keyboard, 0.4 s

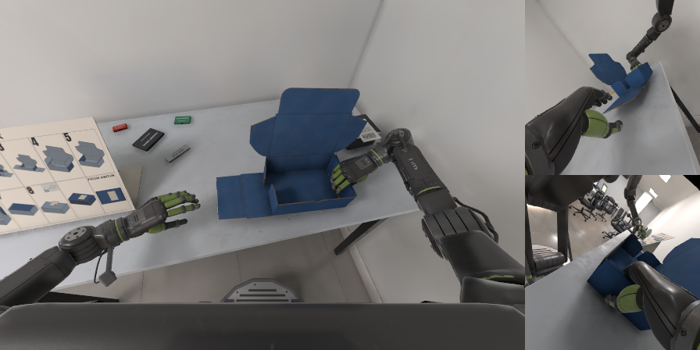R 268 595 354, -27 96 -9, -88 -29 -37, 3, tips 15 40 125, 20 59 125, 4 57 125, -13 54 121, -27 53 108. L -225 547 231, 54 76 35, -65 64 -41, 54, tips 19 -37 125, 21 -106 124, 4 -106 125, -13 -107 122, -28 -104 102. Base. Head 0 55. Camera 1417, 0 82 57, 100 0 0

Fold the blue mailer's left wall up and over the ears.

R> d2 r1 w1 k1 j8 x3
